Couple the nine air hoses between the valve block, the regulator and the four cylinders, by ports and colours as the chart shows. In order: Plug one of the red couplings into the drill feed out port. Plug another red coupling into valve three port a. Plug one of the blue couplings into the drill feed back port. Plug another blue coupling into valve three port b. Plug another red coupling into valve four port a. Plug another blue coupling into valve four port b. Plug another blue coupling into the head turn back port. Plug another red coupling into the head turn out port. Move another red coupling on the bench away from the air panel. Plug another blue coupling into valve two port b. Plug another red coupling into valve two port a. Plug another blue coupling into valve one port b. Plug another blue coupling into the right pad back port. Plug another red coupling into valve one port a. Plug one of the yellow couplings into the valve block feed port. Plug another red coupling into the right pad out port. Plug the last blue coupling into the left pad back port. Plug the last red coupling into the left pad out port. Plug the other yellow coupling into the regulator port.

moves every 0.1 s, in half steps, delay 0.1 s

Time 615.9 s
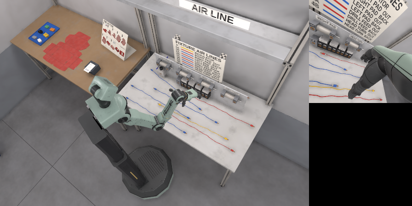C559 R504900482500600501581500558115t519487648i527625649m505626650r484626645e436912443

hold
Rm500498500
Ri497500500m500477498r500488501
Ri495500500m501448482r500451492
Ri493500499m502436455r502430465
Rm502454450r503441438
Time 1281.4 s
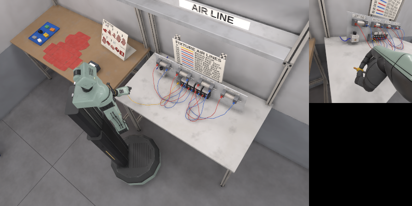C559 R359960563510587548599486506000t523541629i525567631m508554575r487552567e356931454

R531494548501516492500t502509496i502492495
R531496548501516492500t502510496i502491495
R532498547501514492500t502511495i502489494
R534498547500512490500t502512495i502488493
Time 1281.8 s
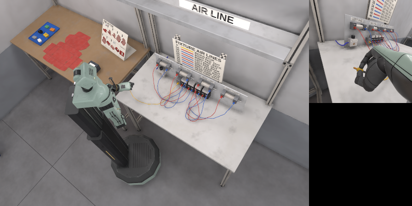C559 R366960574520586546598480494000t524541629i526567631m508554576r487552567e352930466

R534500547500512490500
R536500546498514490500
R538500544499514492500
R538502542499512492500
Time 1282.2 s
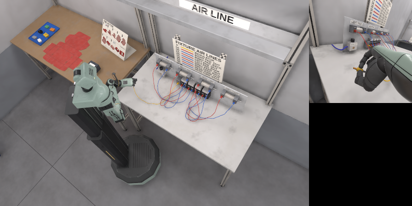C559 R375960584531585543595473485000t524541629i527567631m508554576r487552567e350928479

R539502540498512490500
R541502540500512490500
R539504536501510492500
R533502529499510494500
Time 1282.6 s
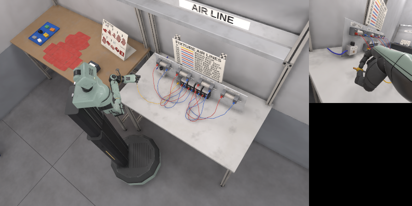C559 R385960593541583539591466476000t524541629i527567631m508554576r487552567e349924491

R526502520499508494500
R517502513499504496500
R509500507t503510495i500489494
Rt502506497i499493496m500500499
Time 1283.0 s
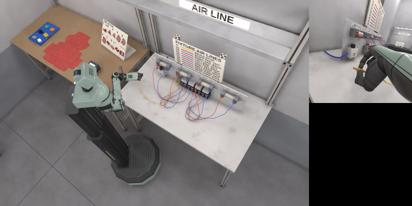C559 R390961597545581536589463472000t524541629i527567631m508554576r487552567e350921497

Rt501505497i498494496
Ri499494497
Ri500495497
hold
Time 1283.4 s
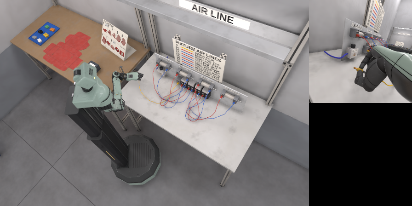C559 R390961597545582536589463472000t524541629i525567631m508554575r487552567e350921497

hold
Re498506502
Re500512502
R500498500e500518500
Re500522500
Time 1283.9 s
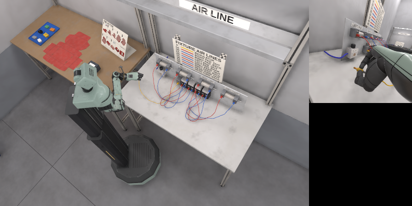C559 R390961597545582536589463472000t524541628i525567631m508554575r487552567e350924496

Re500528502
Re498532502
R500498500e498534502
Re499536504
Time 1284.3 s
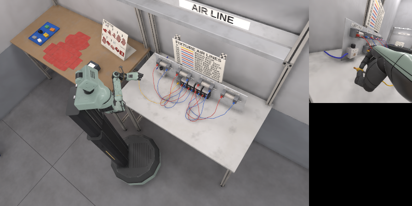C559 R390961597545582536589463472000t524541628i525567631m508554575r487552567e350931496

Re499538504
Re499538506
Re499536506
Re499536508
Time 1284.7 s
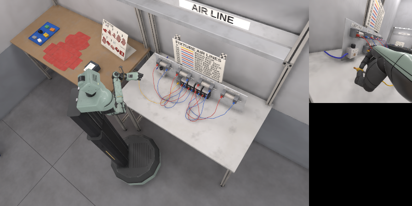C559 R390961597545582536589463472000t524541628i525567631m508554575r487552567e350939497

Re497536509
Re497536509
Re498536511
Re498536511
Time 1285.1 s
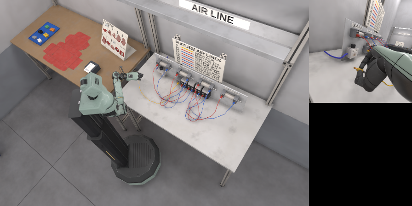C559 R390961597545582536589463472000t524541628i525567631m508554575r487552567e349947499

R500500500e498534511
Re498528511
Re497522509
R500502500e499518506
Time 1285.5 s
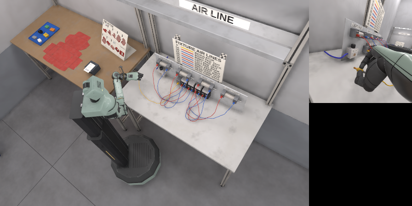C559 R390961597545582536589463472000t524541628i525567631m508554575r487552567e349954501

Re499514504
hold
Re498506502
hold
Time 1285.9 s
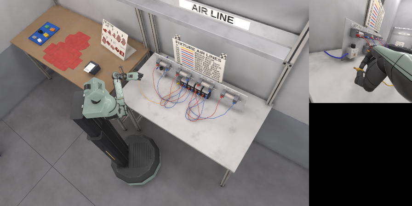C559 R390961598545582536589463472000t524541628i525567631m508554575r487552567e349956501

hold
hold
hold
R507502503500502498500
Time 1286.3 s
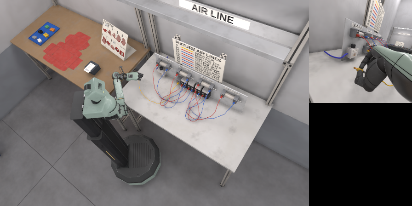C559 R390961597545582536589463472000t524541628i525567631m508554575r487552567e349956502

R514504508497506496500
R523508514497508494500
R530510519497508492500
R538510520496512490500
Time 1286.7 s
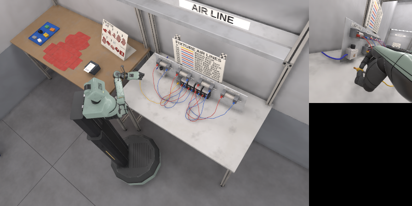C559 R395962600551580532585459468000t524541628i525567631m508554575r487552567e350954506

R544510519496514490500
R545512517494514491500
R545512513494514489500
R546510508494514487500
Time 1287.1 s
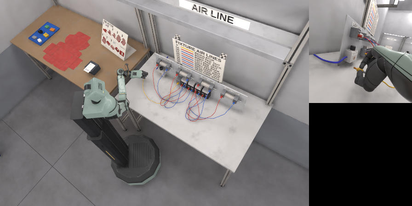C559 R406965603560577522578450461000t524541628i525567631m508554575r487552567e352949514

R548508506494516487500
R551506499496516489500
R550508493497514492500
R548506486495510495500
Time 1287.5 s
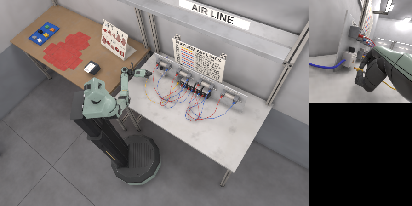C559 R417967603568572511568442455000t524541628i525567631m508554575r487552567e356944520

R546504482497508494500
R547504478497508496500
R545504480497508496500
R542504483
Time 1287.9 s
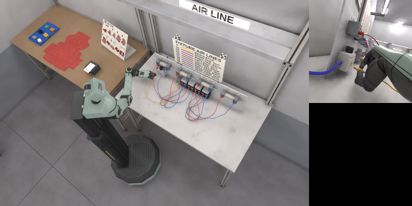C559 R428967598571570505563439452000t524541628i525567631m508554575r487552567e361943521

R536502486500502498500
R529500489
R519500493
hold
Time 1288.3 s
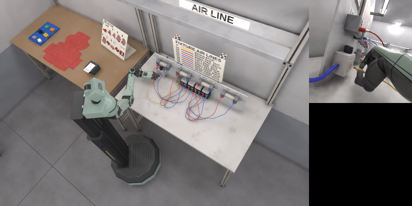C559 R434968596572569504562439451000t524541628i525567631m508554575r487552567e363944519

R502500498
hold
hold
hold
R503500504
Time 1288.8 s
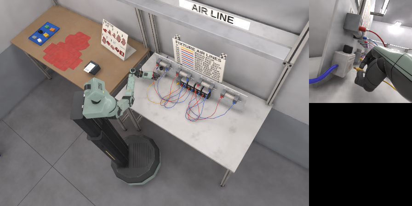C559 R435968595572569504562438451000t524541628i525567631m508554575r487552567e364945519

R503500508498500500500
R503498508
R503498508
R505500507500498502500
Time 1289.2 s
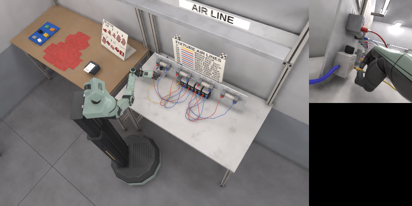C559 R435968597572569503562438452000t524541628i525567631m508554575r487552567e364943521

R505500507
hold
R500500502
R500500502
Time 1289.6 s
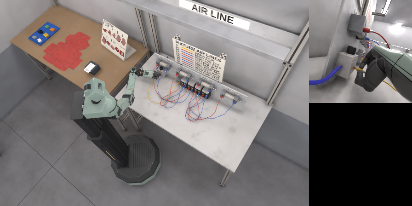C559 R436968598571570504563439452000t524541628i525567631m508554575r487552567e364942521

R502500502
R502500502
R502500502
hold
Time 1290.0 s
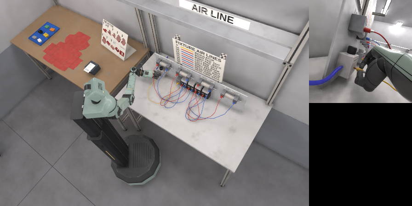C559 R437968599571570504563439452000t524541628i525567631m508554575r487552567e365942522

R500498502
R502498502
R502500502
R503502504
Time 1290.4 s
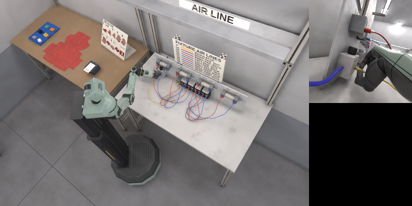C559 R437968599571570504563439452000t524541628i524567631m508554575r487552567e365941522

hold
Rt500506498i501493496m500500501
R503500504t501507497i502492495
Rt501509497i502491495
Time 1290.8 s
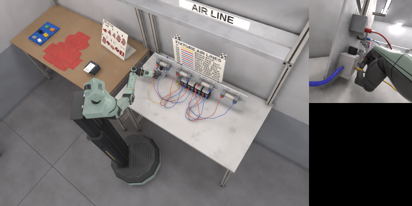C559 R437968599571570504563439452000t523541628i525567631m508554576r487552567e365941523

R500500500t501510496i502489494
hold
hold
hold
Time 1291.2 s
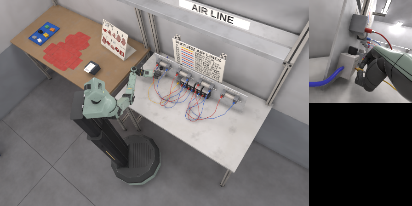C559 R437968599571570504563439452000t523541629i524567631m508554576r487552567e365941523

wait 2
R498500500t502512494i503487492
Rt502513494
R500498502i502486492
Ri500485491
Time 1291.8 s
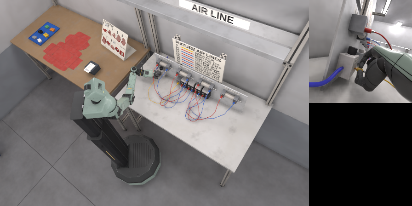C559 R437967599571570504563439452000t523542629i527568631m508554576r487552567e365941523

R501500506
Rt502509496i502489494m500500499
R501498504t502511495i501487492
R501498504t502512494i501486491
